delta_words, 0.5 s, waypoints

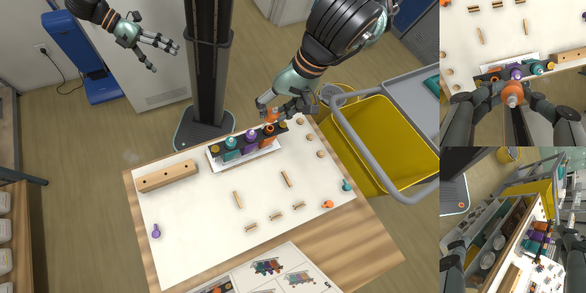R -163 496 508, 74 65 -15, 63 -76 -17, 126, tips 0 -75 146, 12 74 147, -12 74 147. L 153 414 263, -12 99 -4, -98 -13 -12, 26, tips 0 23 145, 12 -19 146, -12 -20 147. Base. Camera 692, 5 92 38, 100 -5 0

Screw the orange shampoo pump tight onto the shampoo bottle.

R left 2t500500500i500500500m500500500 L right 27 down 44 away 29 tipaway 4 ccw 25 tipright 6 close 15t500489497i500507498m500510497
